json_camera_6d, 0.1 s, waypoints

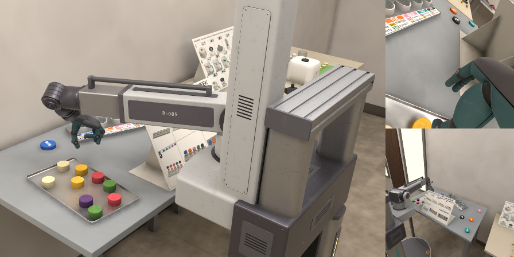R -364 48 1687, -7 89 44, 79 -22 57, 58, tips 15 12 122, 23 84 123, 6 84 123, -9 31 79, -18 32 70. Base. Camera 914, 6 -90 -44
{"arm": {"position": [-0.364, 0.048, 1.687], "rotation": [-0.605, -0.389, 0.695, 0.793, -0.220, 0.568], "gripper": 0.058, "thumb": [0.015, 0.012, 0.122], "index": [0.023, 0.084, 0.123], "middle": [0.006, 0.084, 0.123], "ring": [-0.009, 0.031, 0.079], "little": [-0.018, 0.032, 0.070]}, "base": [0.000, 0.000, 0.000]}

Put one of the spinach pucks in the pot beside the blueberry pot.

{"arm": {"position": [-0.318, 0.087, 1.648], "rotation": [-0.621, -0.376, 0.688, 0.782, -0.230, 0.579], "gripper": 0.057, "thumb": [0.015, 0.011, 0.122], "index": [0.023, 0.084, 0.123], "middle": [0.006, 0.084, 0.123], "ring": [-0.009, 0.031, 0.078], "little": [-0.017, 0.032, 0.070]}, "base": [0.000, 0.000, 0.000]}
